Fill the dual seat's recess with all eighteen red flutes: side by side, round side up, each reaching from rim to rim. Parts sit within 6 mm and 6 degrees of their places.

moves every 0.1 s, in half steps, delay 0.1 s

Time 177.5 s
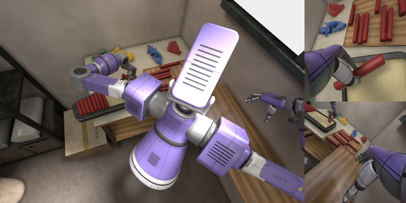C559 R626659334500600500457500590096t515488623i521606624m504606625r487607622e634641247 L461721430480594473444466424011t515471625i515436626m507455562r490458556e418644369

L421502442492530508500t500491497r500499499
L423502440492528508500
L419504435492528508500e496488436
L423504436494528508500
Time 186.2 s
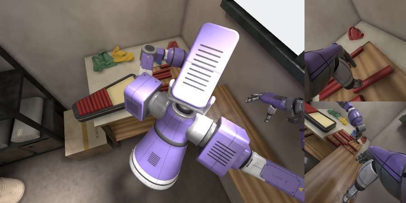C559 R627659334500600500457500590096t515488623i521606624m504606625r487607622e634641247 L565724455500600500525500403024t515480624i515426625m506456574r490460566e496658427

L506556498e514522495
L500556500
L500552502
L500550500
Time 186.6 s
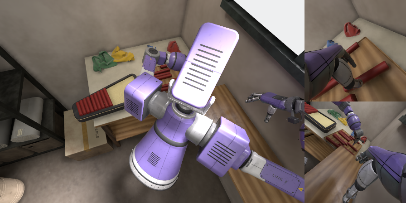C559 R626659334500600500457500590096t515488623i521606624m504606625r487607622e634640247 L567735455500600500525500403024t515480624i515426625m506456574r490460566e501663426

L500540500
L498534500
L500524500
L502520500
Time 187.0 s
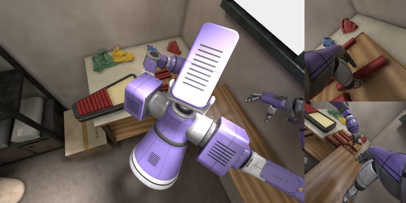C559 R626659334500600500457500590096t515488623i521606624m504606625r487607622e634640247 L566743455500600500525500403024t515480624i515426625m506456574r490460566e502668424

L502512500
L502506500
L500502500
hold
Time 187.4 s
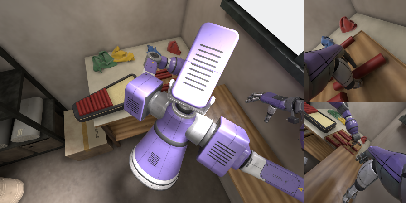C559 R626659334500600500457500590096t515488623i521606624m504606625r487607622e634640247 L567745455500600500525500403024t515480624i515426625m506456574r490460566e503669424

hold
Lt500495500i499504500
hold
Lt500495500i500504500
Lt500496500i500504500
Lt500497500i500504500
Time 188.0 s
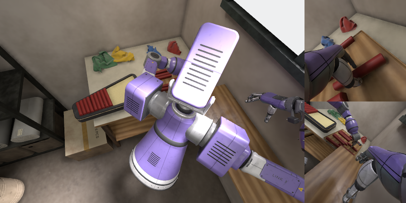C559 R626659334500600500457500590096t515488623i521606624m504606625r487607622e634640247 L567745455500600500525500403018t515476624i515429625m506456574r490460566e503669424

Lt500497500i500504500
Lt500497500i500504500
Lt500497500i500504500
Lt500496500i500504500
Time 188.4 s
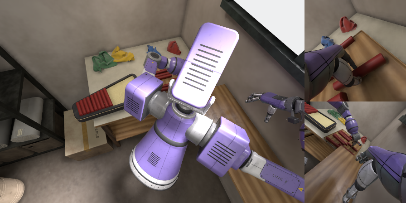C559 R626659334500600500457500590096t515488623i521606624m504606625r487607622e634640247 L567745455500600500525500403012t515472624i515434625m506456574r490460566e503669424

Lt500498499i500503499
Lt500494498i501507498m500500497r500500498
Lt500492498i501508498r500500497
Lm500500497
Lt501492498m500500497r500500497
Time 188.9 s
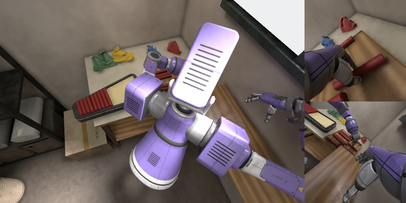C559 R626659334500600500457500590096t515488623i521606624m504606625r487607622e634640247 L567745455500600500525500403010t515471624i515436625m506456572r490460564e503669424

Lm500500497r500500497
Lm500500497
Li501508498m500500497r500500497
L500496500
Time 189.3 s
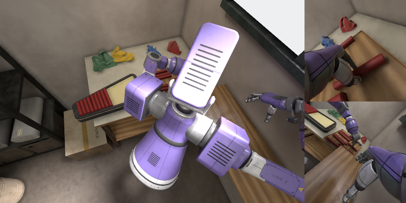C559 R626659334500600500457500590096t515488623i521606624m504606625r487607622e634640247 L567745455500600500525500403010t515471624i515435625m507456568r490460561e503669424

L502488502m500500497r500499497
L502476502
L502466500m500500497r500499498e496476506
L500456498
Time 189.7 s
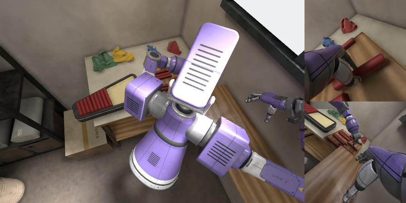C559 R626659334500600500457500590096t515488623i521606624m504606625r487607622e634640247 L567741455500600500525500403010t515471624i515435625m507456565r490459557e502667424

L500448500
L500442500m500499499r500499499
L498442502
L494442504
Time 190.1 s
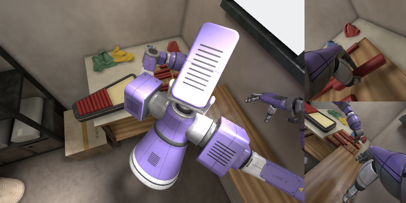C559 R626659334500600500457500590096t515488623i521606624m504606625r487607622e634640247 L567729455500600500525500403011t515471624i515435625m507455563r490458556e500661426

L488450503
L470460506498504500500e462472506
L448472507494514500500
L423482508490524499500
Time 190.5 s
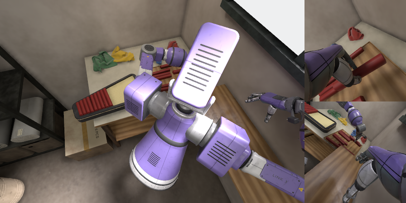C559 R627659334500600500457500590096t515488623i521606624m504606625r487607622e634640247 L563721456500600499523499403011t515471624i515435625m507455563r490457556e496658427

L407492507488528499500
L398498502488530499500
L394502496488530499500
L392502490488530499500
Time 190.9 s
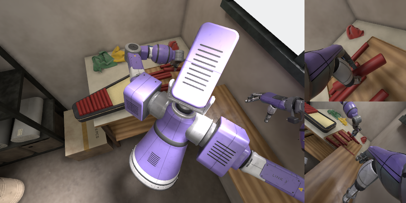C559 R626659334500600500457500590096t515488623i521606624m504606625r487607622e634640247 L541720456499600490500490400011t515471624i515435625m507455563r490457556e467654423

L395498482488530499500
L395496476488530501500
L399498474490528501500
L401498470490528503500
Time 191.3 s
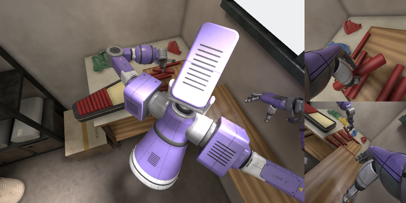C559 R626659334500600500457500590096t515488623i521606624m504606625r487607622e634640247 L519719452496599483479483404011t515471624i515435625m507455563r490457556e446651411

L402498468488530503500
L404500465488530503500
L406502461490528505500
L406502455490528505500e444492425
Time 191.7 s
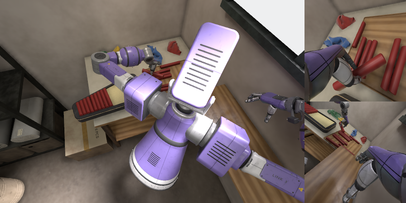C559 R626659334500600500457500590096t515488623i521606624m504606625r487607622e634640247 L499719444490597478460475412011t515471624i515435625m507455563r490457556e431648396

L404500453490528505500
L406500453490528505500
L410498453492528506500e464490426
Re498494498 L409502451492528508500
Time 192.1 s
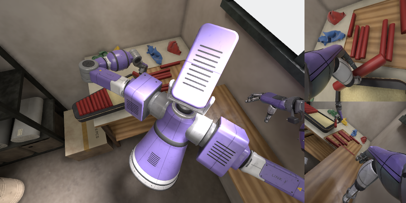C559 R626659334500600500457500590096t515488623i521606624m504606625r487607622e635641247 L481719435482595475446469422011t515471624i515435625m507455563r490457556e423646384

L409502451492526508500
L405504449492526508500
L409498449494526508500
L411502449494526508500e488486433
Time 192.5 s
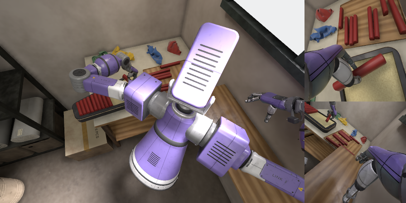C559 R626659334500600500457500590096t515488623i521606624m504606625r487607622e634641247 L459719423472592474433462436011t515471624i515435625m507455563r490457556e416643363

L413502451492524508500
L412504453494524508500
L416506453493524510500e499490446
L426506456496522508500
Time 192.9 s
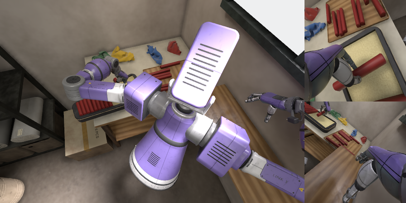C559 R626659334500600500457500590096t515488623i521606624m504606625r487607622e634640247 L443720415464590476426456449011t515471624i515435625m507455563r490457556e415641354

L446510463496518506500
L463518474498512504500
L479526485
L488528493
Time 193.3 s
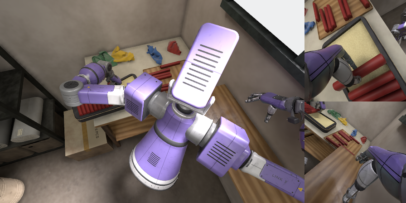C559 R626659334500600500457500590096t515488623i521606624m504606625r487607622e634641247 L432724407458588478422453458011t515471624i515435625m507455563r490457556e415640346

L494524498
L498516500
hold
hold
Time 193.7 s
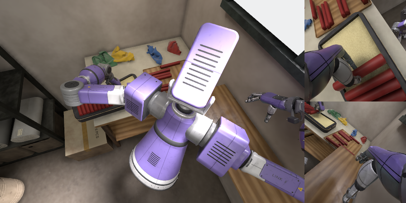C559 R626659334500600500457500590096t515488623i521606624m504606625r487607622e634641247 L431727407458588478423453458011t515471624i515435625m507455563r490457556e415641346

hold
L500502500
L500506500
L500512500498500500500
L498518500e498512504
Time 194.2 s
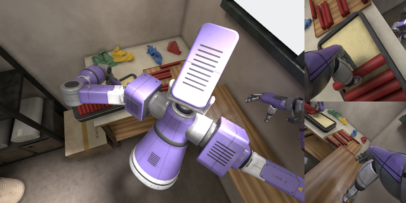C559 R626659334500600500457500590096t515488623i521606624m504606625r487607622e634641247 L431728407458588478423452458011t515471624i515435625m507455563r490457556e415641347

L496520498500500498500
L496518498500500498500
L498514498
L500508498
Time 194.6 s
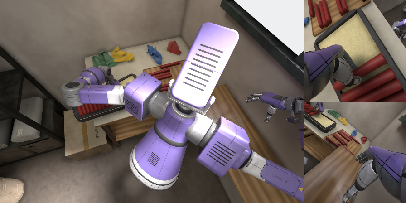C559 R626659334500600500457500590096t515488623i521606624m504606625r487607622e634640247 L431732407459588477422453458011t515471624i515435625m507455563r490457556e415643347

hold
hold
hold
L500498500t500497499i501504499
L498496500t500499500i500501500
